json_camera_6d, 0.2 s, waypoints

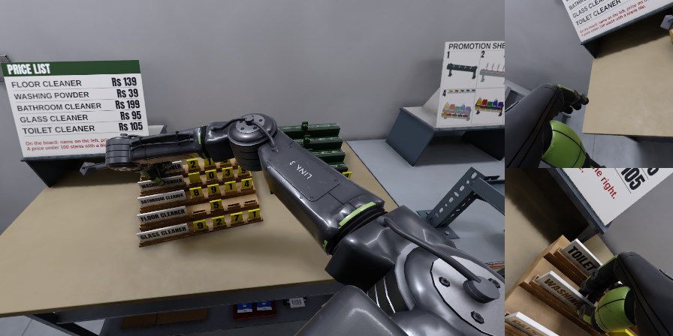R -295 38 662, 15 69 71, -26 -67 70, 2, tips 15 37 125, 24 53 126, 6 53 126, -10 41 66, -21 39 59. L -473 114 226, 0 77 64, 59 52 -62, 96, tips 15 12 123, 21 -106 124, 4 -106 125, -13 -107 122, -28 -104 102. Base. Head -36 40. Camera 569, 0 -77 -64
{"right": {"position": [-0.295, 0.038, 0.662], "rotation": [-0.955, 0.285, -0.081, -0.258, -0.667, 0.699], "gripper": 0.002, "thumb": [0.015, 0.037, 0.125], "index": [0.024, 0.053, 0.126], "middle": [0.006, 0.053, 0.126], "ring": [-0.010, 0.041, 0.066], "little": [-0.021, 0.039, 0.059]}, "left": {"position": [-0.473, 0.114, 0.226], "rotation": [0.811, -0.377, 0.448, 0.585, 0.522, -0.621], "gripper": 0.096, "thumb": [0.015, 0.012, 0.123], "index": [0.021, -0.106, 0.124], "middle": [0.004, -0.106, 0.125], "ring": [-0.013, -0.107, 0.122], "little": [-0.028, -0.104, 0.102]}, "base": [0.000, 0.000, 0.000], "head": [-0.625, 0.698]}

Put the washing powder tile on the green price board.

{"right": {"position": [-0.295, 0.028, 0.655], "rotation": [-0.955, 0.285, -0.081, -0.258, -0.667, 0.699], "gripper": 0.000, "thumb": [0.016, 0.048, 0.120], "index": [0.022, 0.049, 0.124], "middle": [0.006, 0.049, 0.123], "ring": [-0.010, 0.041, 0.063], "little": [-0.020, 0.039, 0.056]}, "left": {"position": [-0.473, 0.114, 0.227], "rotation": [0.811, -0.376, 0.449, 0.585, 0.522, -0.620], "gripper": 0.096, "thumb": [0.015, 0.012, 0.123], "index": [0.021, -0.106, 0.124], "middle": [0.004, -0.106, 0.125], "ring": [-0.013, -0.107, 0.122], "little": [-0.028, -0.104, 0.102]}, "base": [0.000, 0.000, 0.000], "head": [-0.625, 0.698]}
